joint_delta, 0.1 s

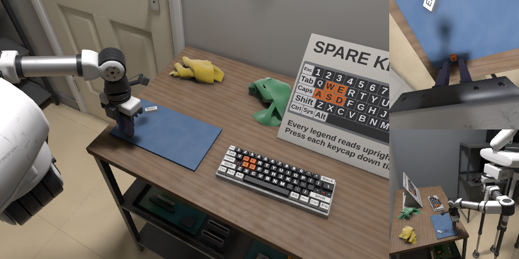R joints -79 95 99 130 89 83 -45, 580 95 862, -7 1 -100, -9 -100 0, 22. Torso joints 643. Base. Camera 131 -406 1571, 56 34 -75, 46 -88 -5

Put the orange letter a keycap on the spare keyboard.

R502496509501509496497500 B500500500
